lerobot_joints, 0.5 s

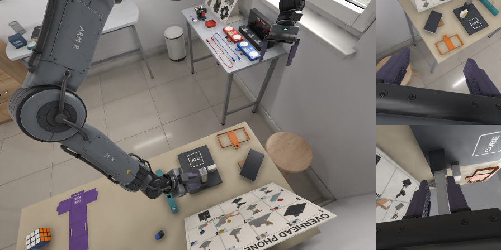R joints 13 69 -87 73 15 27 47, 292 -448 101, 46 51 -72, -76 65 -2, 31. L joints 13 45 -34 118 -59 -14 -139, 374 82 335, 15 -71 -69, -98 -21 0, 94. Torso joints 657. Base. Camera 407 -561 818, -34 39 -86, 85 51 -10
{"right_j1.pos": 13.4, "right_j2.pos": 68.6, "right_j3.pos": -87.0, "right_j4.pos": 73.0, "right_j5.pos": 14.8, "right_j6.pos": 27.1, "right_j7.pos": 46.8, "right_grip.pos": 33, "left_j1.pos": 12.7, "left_j2.pos": 45.4, "left_j3.pos": -34.0, "left_j4.pos": 118.1, "left_j5.pos": -59.1, "left_j6.pos": -14.5, "left_j7.pos": -139.0, "left_grip.pos": 100, "t1.pos": 657.3, "forward.pos": 0.0, "left.pos": 0.0, "turn_left.pos": 0.0}

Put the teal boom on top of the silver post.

{"right_j1.pos": 4.4, "right_j2.pos": 68.8, "right_j3.pos": -92.1, "right_j4.pos": 77.1, "right_j5.pos": 39.5, "right_j6.pos": 5.1, "right_j7.pos": 2.4, "right_grip.pos": 48, "left_j1.pos": 12.7, "left_j2.pos": 45.4, "left_j3.pos": -34.0, "left_j4.pos": 118.1, "left_j5.pos": -59.1, "left_j6.pos": -14.5, "left_j7.pos": -139.0, "left_grip.pos": 100, "t1.pos": 657.4, "forward.pos": -0.1, "left.pos": -0.2, "turn_left.pos": 0.0}
